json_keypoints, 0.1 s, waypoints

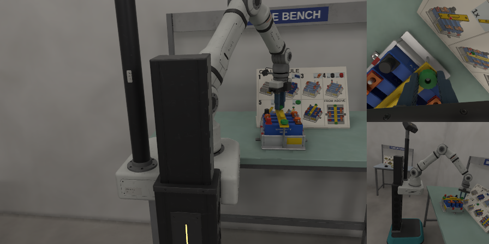R 556 -298 128, 0 0 -100, 79 -62 0, 29. Base. Camera -898 -154 532, 93 20 -31, 19 -98 -6
{"arm": {"points": [555.2, -298.0, 247.6, 536.5, -283.2, 127.5, 574.7, -313.1, 127.7]}, "base": [0.0, 0.0, 0.000]}

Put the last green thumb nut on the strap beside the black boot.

{"arm": {"points": [554.2, -297.5, 245.4, 555.2, -287.0, 125.4, 555.1, -308.0, 125.4]}, "base": [0.2, -0.1, -0.001]}
